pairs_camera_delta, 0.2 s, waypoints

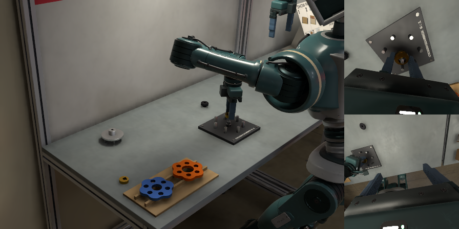R 419 -324 1690, -2 89 46, 70 -32 64, 110. L 219 -3 1644, -2 89 46, 10 46 -88, 36. Base. Camera 818, 3 -89 -46

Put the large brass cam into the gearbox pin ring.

L: position x=+0 y=+16 z=+8 rotation rx=-0.3 ry=-0.1 rz=+0.2 grip=-36 | base forward=+0 left=+0 turn_left=+0.0
